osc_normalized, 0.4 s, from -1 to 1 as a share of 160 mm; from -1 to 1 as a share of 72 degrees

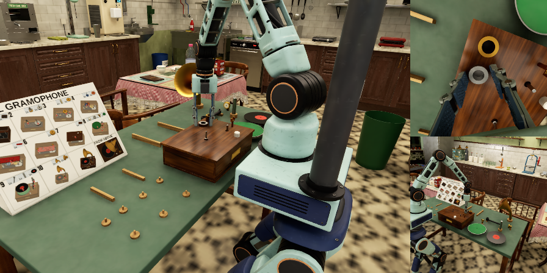R 425 -228 116, 0 0 -100, -82 -57 0, 47. Base. Camera -114 664 530, 46 -78 -42, -85 -52 3

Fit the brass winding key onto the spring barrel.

[0.012, -0.028, 0.243, 0.006, -0.004, -0.007, 0.32, 0.000, 0.000, 0.000]
